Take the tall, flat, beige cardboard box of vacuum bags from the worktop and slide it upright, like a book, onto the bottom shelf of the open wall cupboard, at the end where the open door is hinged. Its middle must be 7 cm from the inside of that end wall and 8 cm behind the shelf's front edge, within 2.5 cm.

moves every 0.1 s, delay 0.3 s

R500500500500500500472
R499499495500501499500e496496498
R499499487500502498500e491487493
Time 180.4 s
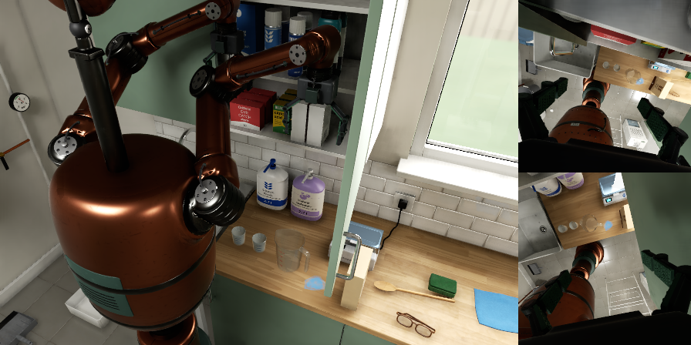C536 R537640483500600500591500458138e464616513 L474633557500600500591500458138e393605555

R497499473500506496500e484478488
R495499458499510494500e484480489
R493499448497514492500e488489493 L499499498
R493500445495517491500e492498498
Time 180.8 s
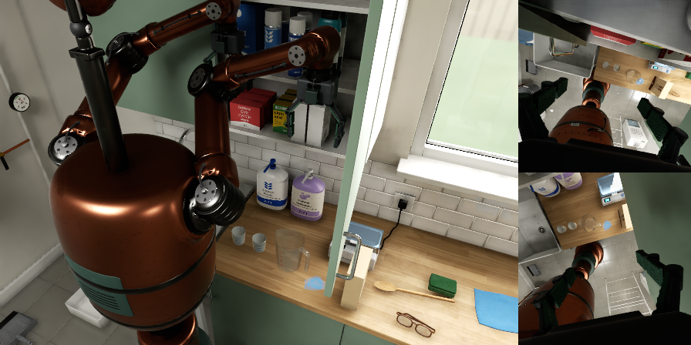C536 R537640480501600500590499457119e463614512 L474634557500600500591500458138e393605555

R494501448492519490500e495507502
R495500453491520490500e496512505
R495499458489520490500e498517507
R496496462489520490500e499518508
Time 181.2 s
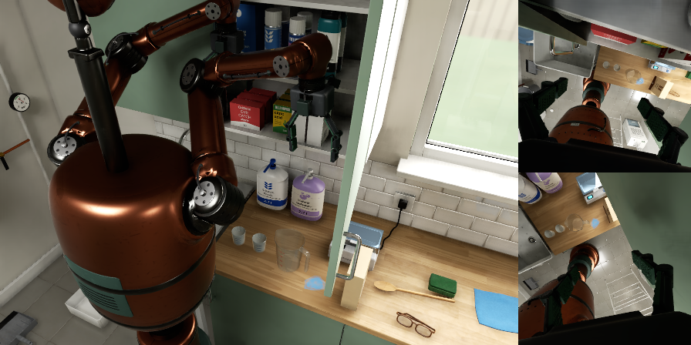C536 R535640463511599496581489442110e459609509 L474633556500600500591500458138e393605555

R496493467488519490500
R497491471487518489500
R498490476486517489500
R499489480486517488500
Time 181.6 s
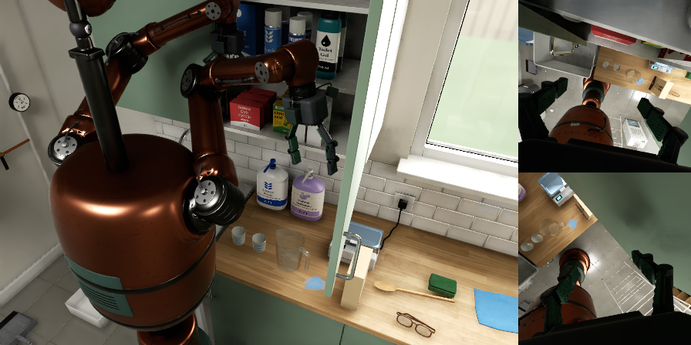C536 R534640448520596482562473427110e458613511 L474633557500600500591500458138e393605555

R500488484485516488500
R501486486484514488500
R501485489483512489500e511546512
R502484491482510489500e522556513
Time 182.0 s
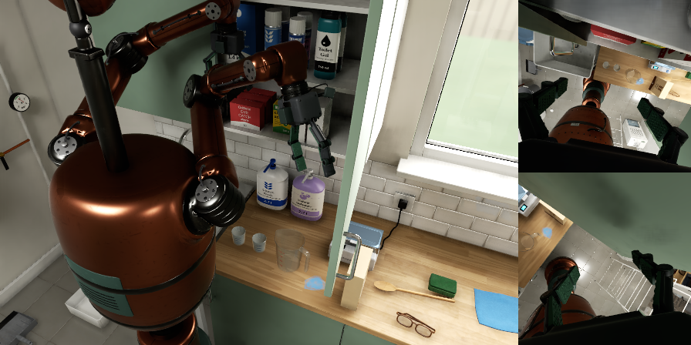C536 R533636440528588462541454421110e458622514 L474633557500600500591500458138e393605555

R503485495480508490500e529563511
R504486498478506492500e531568508 Le501502499
R505487501477505494500e532569503
R505488503477503495500e533570498
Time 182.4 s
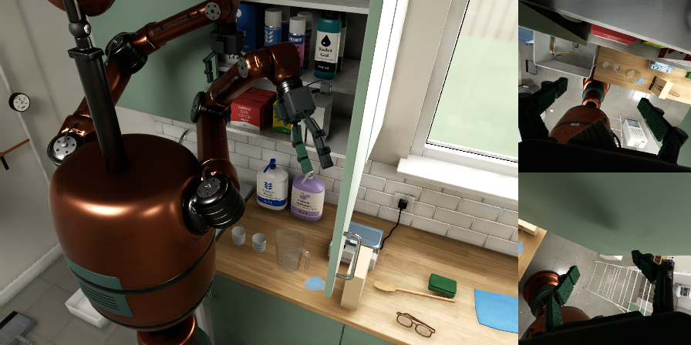C536 R533631436533574441522434428110e461638519 L474633557500600500591500458138e393605555

R506490505477502497500e533569493
R507492508476501499500e534568487
R509494511476501501500e525562485
R511496513476500503500e512554484
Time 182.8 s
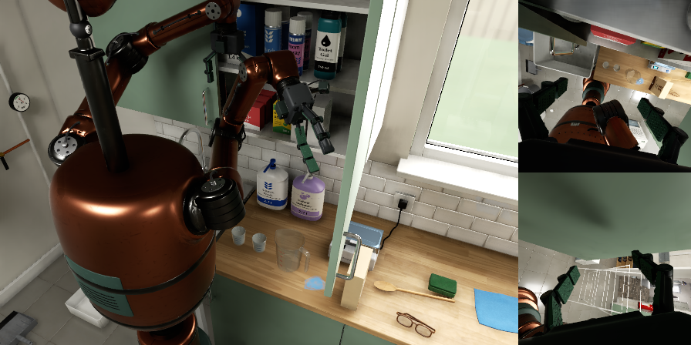C536 R535626437534552422512415448110e472661520 L474633557500600500591500458138e393605555

R511498514477500504500e508550482
R509499515477500505500e510549479
R509500516477501505500e507548477
R509503518477501506500e500543478
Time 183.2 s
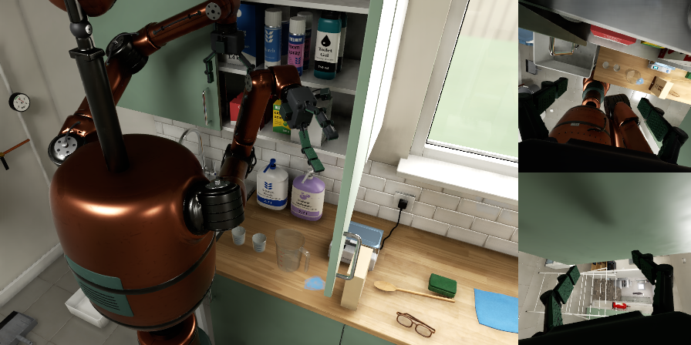C536 R539624441534528410513404475110e480684516 L474634557500600500591500458138e393605555

R510505519477502507500e503542475
R510506519478502508500e509543472
R510507520478503508500
R509509520478504508500
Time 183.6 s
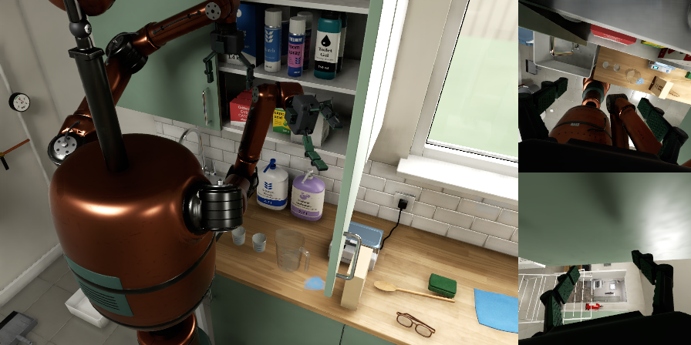C536 R542625447532503405520402503110e482701508 L474633557500600500591500458138e393605555

R507510522478506507500
R505510523478507507500
R505512523479507506500
R506513523479508506500
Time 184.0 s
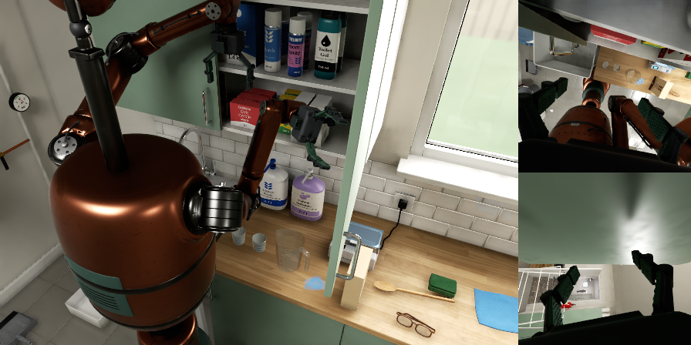C536 R545628454529480406530409528110e484715498 L474633557500600500591500458138e393605555

R505516522479508505500
R504517523479509505500
R502520522479509504500
R501521522479510503500
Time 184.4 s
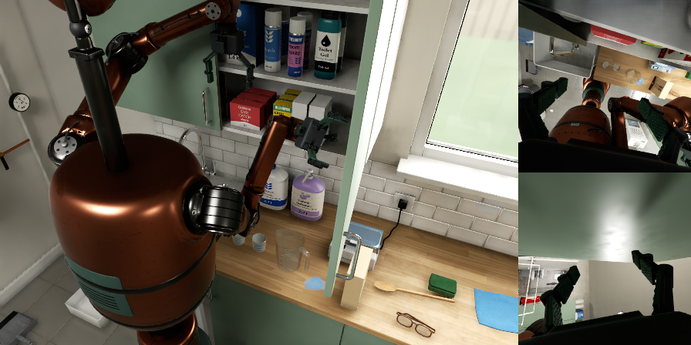C536 R547632462523458412540422548110e483725489 L474633557500600500591500458138e393605555

R501523520479510503500
R501525519479510502500e496520469
R501527518479510502500
R501529518478510502500
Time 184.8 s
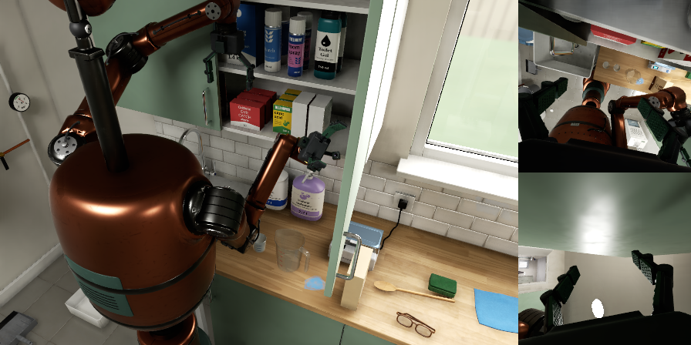C536 R548639470516437424549438561110e482734479 L474633557500600500591500458138e393605555

R500529516478510502500
R500530513478510501500
R500531511478510501500
R501533510478509502500
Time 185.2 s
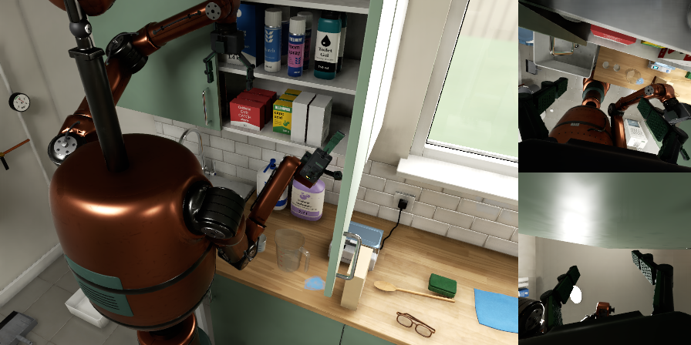C536 R548649477510420441559457569110e481741467 L474633557500600500591500458138e393605555

R501533508479509503500
R500534506479509503500e487512463
R500534504479509503500e486510463
R500535504478509503500e488509460
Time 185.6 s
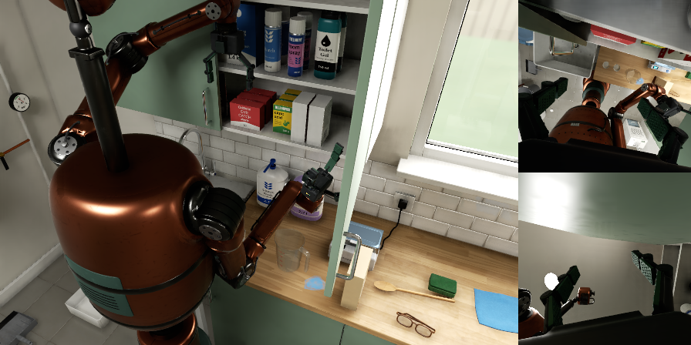C536 R548660481507407464567478570110e479747454 L474633557500600500591500458138e393605555

R501534504478509503500e493508452
R501534503478509503500e493506451
R501533501479510503500e490504455
R501532500479510503500e485501461
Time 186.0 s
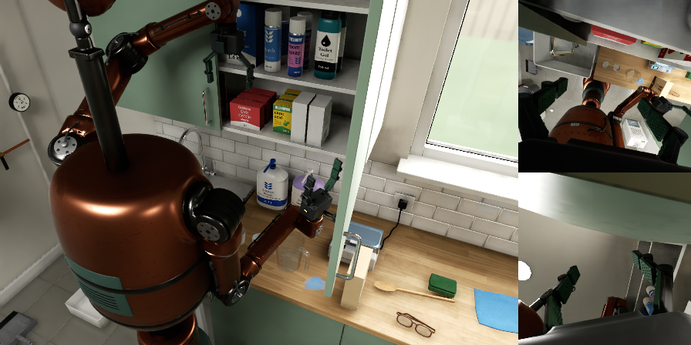C536 R548672483508401489576499566110e474751440 L474633557500600500591500458138e393605555

R502533500479510503500
R504536498478510503500
R505539496479511503500
R506539494479511503500
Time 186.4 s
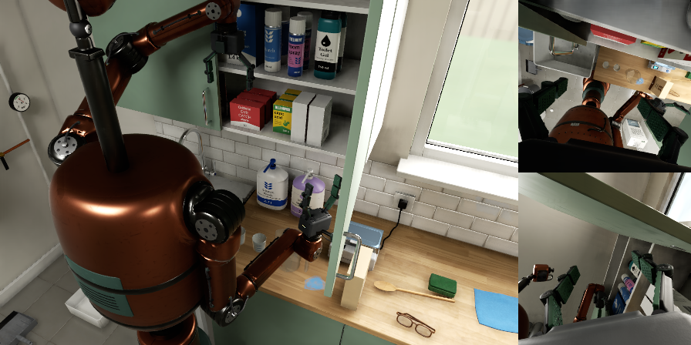C536 R549684484512402514582518554110e471752424 L474633557500600500591500458138e393605555

R506537493479511502500
R508536492479511501500
R510536491479511501500
R513537490480512500500e491496478
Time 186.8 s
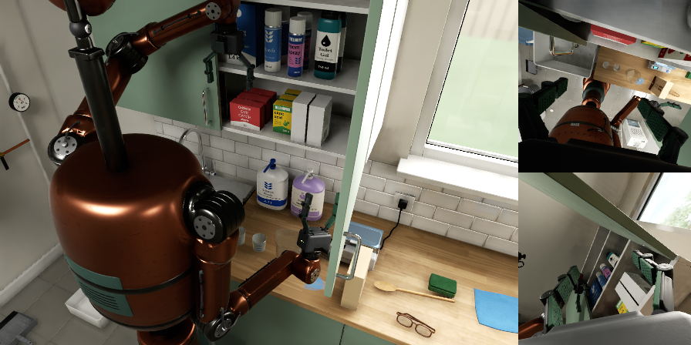C536 R551697482519409536587533536110e465751413 L474633557500600500591500458138e393605555

R515538489480512499500e493496481
R516538489480512498500
R517537489480512497500
R518538488480512496500
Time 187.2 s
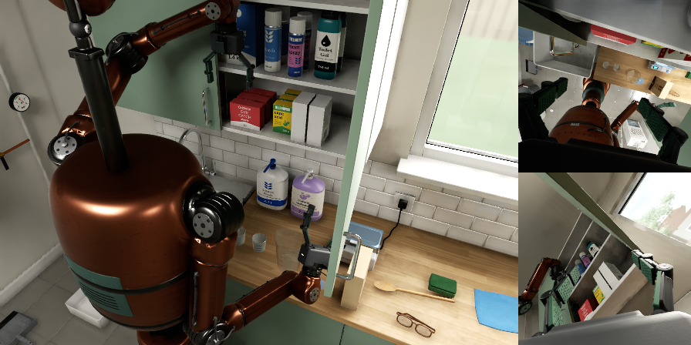C536 R555710479526421555591540514110e461750402 L474633557500600500591500458138e393605555

R520538488479512495500
R522538487479511495500
R525537488479510495500
R526538489479509494500
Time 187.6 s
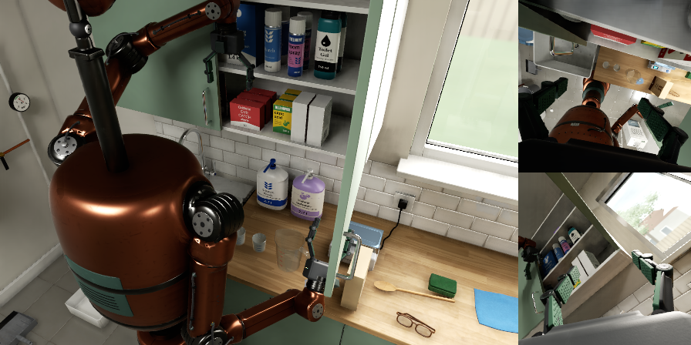C536 R561724475532434568593536491110e461748397 L474633557500600500591500458138e393605555

R528538489479508493500
R528537489478507493500
R528534489479506493500
R526531491480505494500
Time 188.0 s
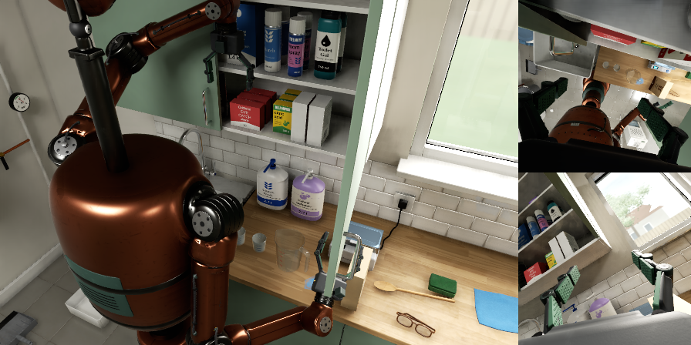C536 R570737471537451579593524471110e465747391 L474633557500600500591500458138e393605555

R521524493483504495500
R515518495487503497500e511497494
R508511496492501498500
hold
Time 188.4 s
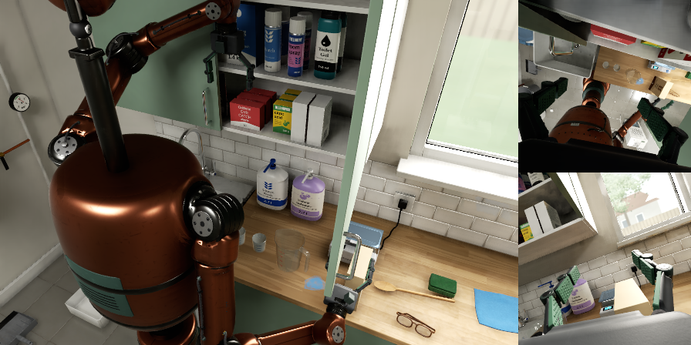C536 R579749468539468586592508461110e472746386 L474633556500600500591500458138e393605555

hold
hold
R501504501
R501510502501500499500
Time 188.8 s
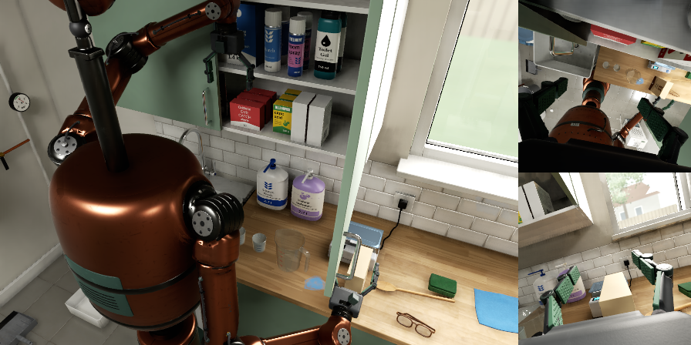C536 R582753467540475588591502459110e476745384 L474633557500600500591500458138e393605555

R504522504502500498500
R506533506503500498478
R507543506503500498500
R507548506503500498500
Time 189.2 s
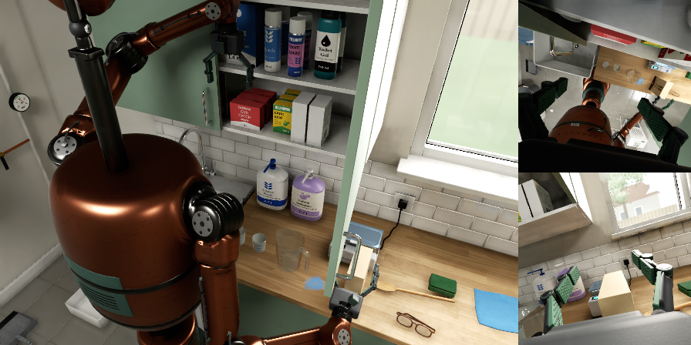C536 R583755467540474588591501459110e476745385 L474633557500600500591500458138e393605555

R506551507
R506551509
R505547509500500500500
R504541508
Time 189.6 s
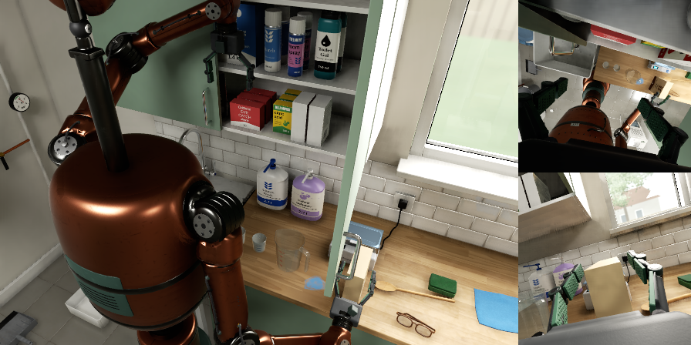C536 R585771469539469587591500459090e483748393 L474633557500600500591500458138e393605555

R503531505
R502522503499500500500
R501512502
hold
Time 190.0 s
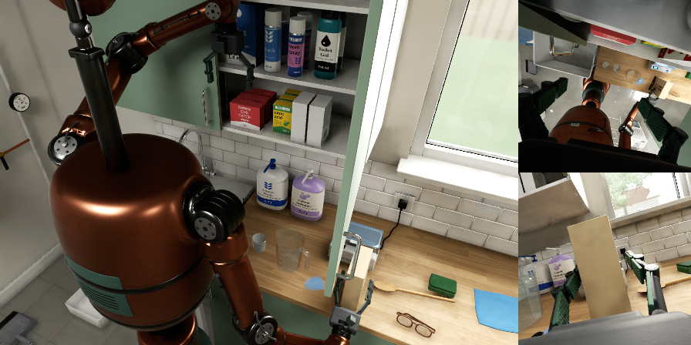C536 R587787472538468587591500459088e496748405 L474633557500600500591500458138e393605555

hold
R500500500500500500469
hold
R500500500
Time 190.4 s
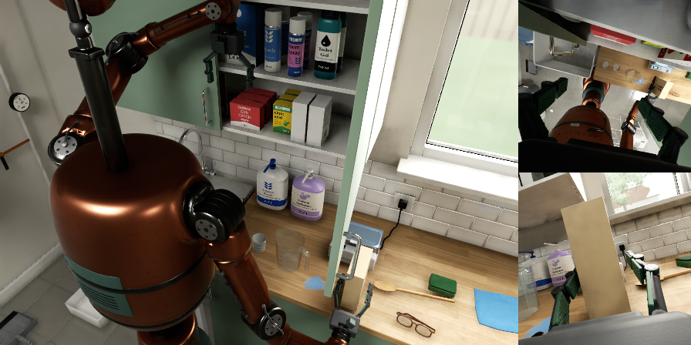C536 R587791473538468587591500459088e502747411 L474633557500600500591500458138e393605555

hold
R500500500
hold
hold
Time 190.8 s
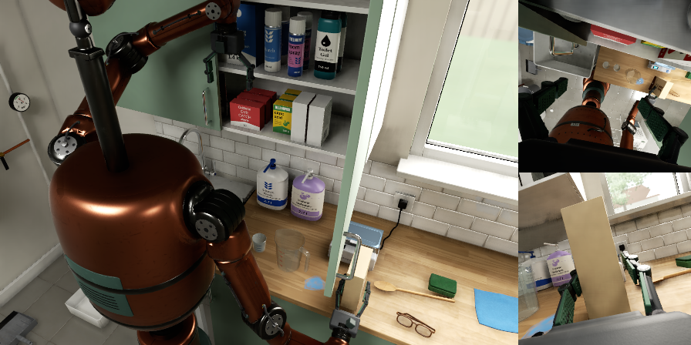C536 R587791473538468587591500459068e502747411 L474633557500600500591500458138e393605555

hold
R498495500
R495489500
R491481499
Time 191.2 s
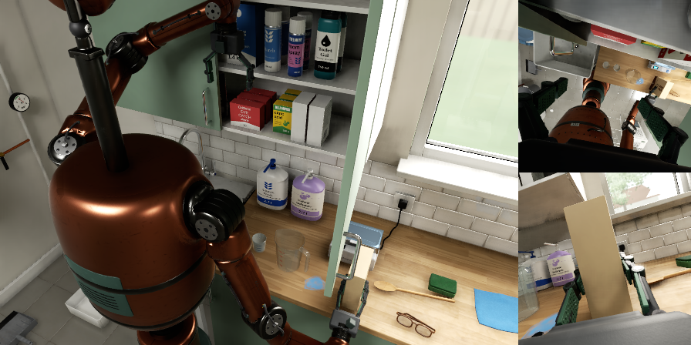C536 R587791473538468587591500459059e503747411 L474633557500600500591500458138e393605555

R487475498
R485470499e462504479
R484468501
R484466503
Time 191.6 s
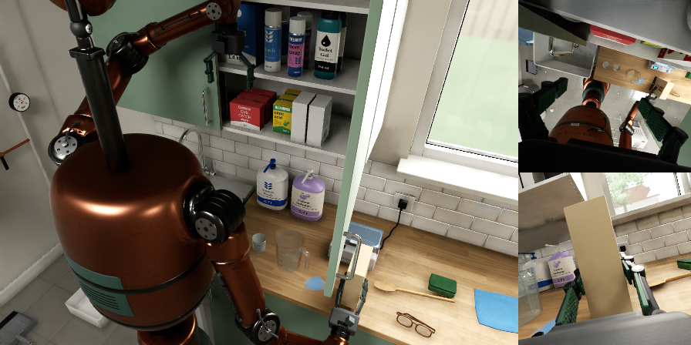C536 R586787473539469587591500459059e497748407 L474633557500600500591500458138e393605555

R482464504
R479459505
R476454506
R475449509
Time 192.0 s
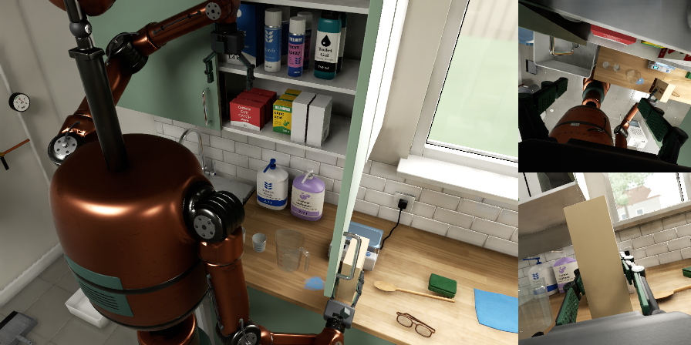C536 R580776473539469587591500459059e484749400 L474633557500600500591500458138e393605555

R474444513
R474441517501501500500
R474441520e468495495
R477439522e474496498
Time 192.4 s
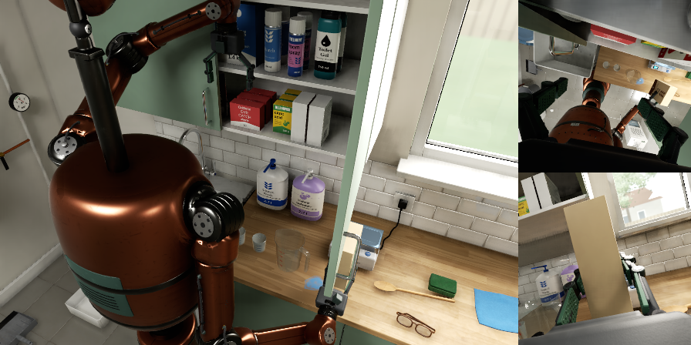C536 R572760476539469587591500459059e471748393 L474633557500600500591500458138e393605555

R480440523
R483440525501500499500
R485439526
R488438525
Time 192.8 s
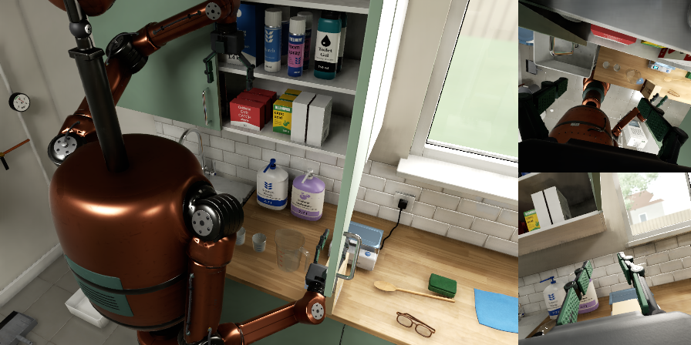C536 R564739483540470586591500458057e460746390 L474633557500600500591500458138e393605555

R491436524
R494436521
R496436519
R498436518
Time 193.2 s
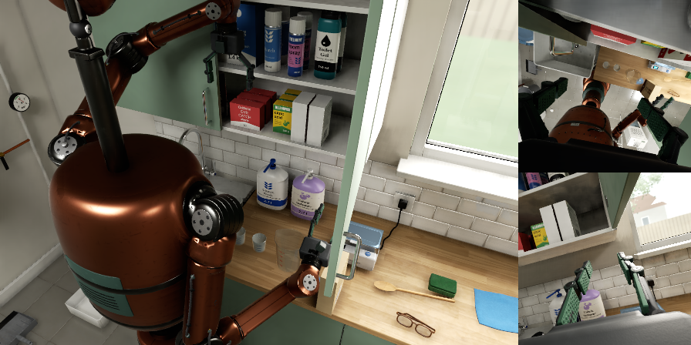C536 R559717492540469586591500458057e459745388 L474633557500600500591500458138e393605555

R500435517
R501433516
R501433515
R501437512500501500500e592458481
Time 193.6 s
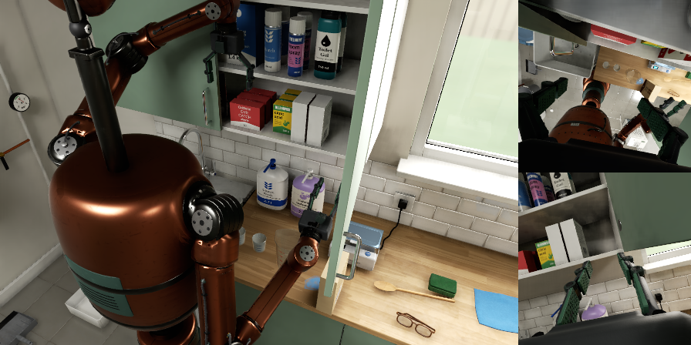C536 R558695499540469586591500458057e474744381 L474633557500600500591500458138e393605555

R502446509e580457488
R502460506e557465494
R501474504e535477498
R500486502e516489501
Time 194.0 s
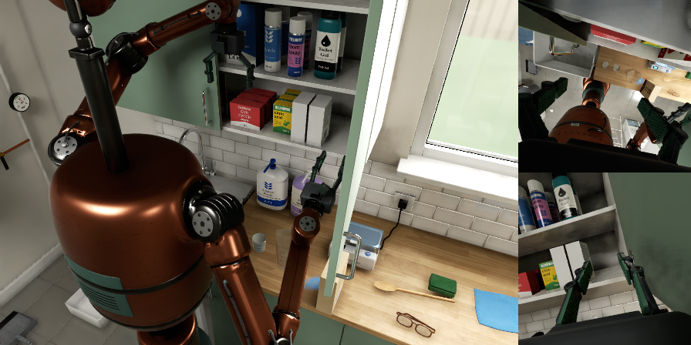C536 R559672504540469586591500458057e505733373 L474633557500600500591500458138e393605555

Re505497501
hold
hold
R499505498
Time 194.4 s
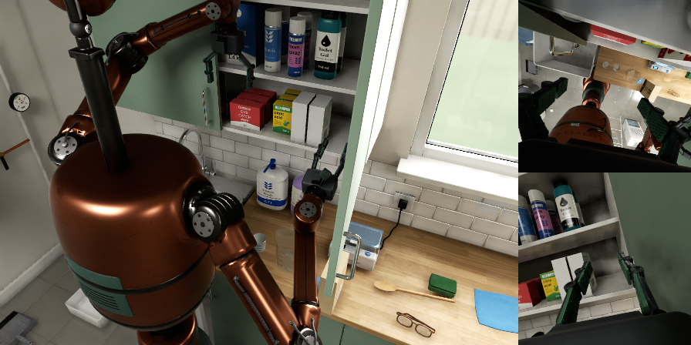C536 R559663506540469586591500458057e522723371 L474633557500600500591500458138e393605555

R498511496
R496524490
R494535485
R494546480
